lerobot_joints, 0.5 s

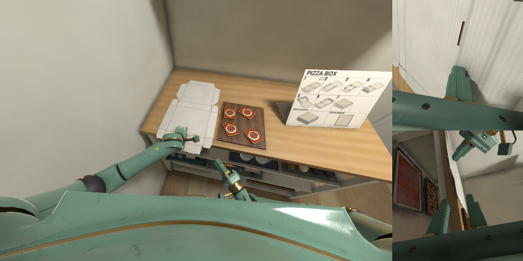R joints 14 34 -87 81 -92 -64 72, 324 -87 888, 82 57 0, 0 0 100, 30. L joints 20 20 -54 94 16 -71 -21, 464 86 898, 64 -11 -76, -75 13 -65, 0. Torso joints 487. Base. Camera 96 4 1512, 55 3 -83, 5 -100 0
{"right_j1.pos": 14.5, "right_j2.pos": 34.4, "right_j3.pos": -87.3, "right_j4.pos": 80.6, "right_j5.pos": -92.0, "right_j6.pos": -64.4, "right_j7.pos": 71.5, "right_grip.pos": 27, "left_j1.pos": 20.0, "left_j2.pos": 20.0, "left_j3.pos": -53.8, "left_j4.pos": 94.2, "left_j5.pos": 16.3, "left_j6.pos": -70.8, "left_j7.pos": -20.8, "left_grip.pos": 0, "t1.pos": 486.9, "forward.pos": 0.0, "left.pos": 0.0, "turn_left.pos": 0.0}

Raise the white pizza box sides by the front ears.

{"right_j1.pos": 14.5, "right_j2.pos": 34.4, "right_j3.pos": -87.2, "right_j4.pos": 80.7, "right_j5.pos": -92.0, "right_j6.pos": -64.4, "right_j7.pos": 71.5, "right_grip.pos": 27, "left_j1.pos": 17.8, "left_j2.pos": 21.1, "left_j3.pos": -53.8, "left_j4.pos": 96.8, "left_j5.pos": 15.6, "left_j6.pos": -71.9, "left_j7.pos": -19.9, "left_grip.pos": 0, "t1.pos": 486.8, "forward.pos": 0.2, "left.pos": 0.0, "turn_left.pos": 0.0}
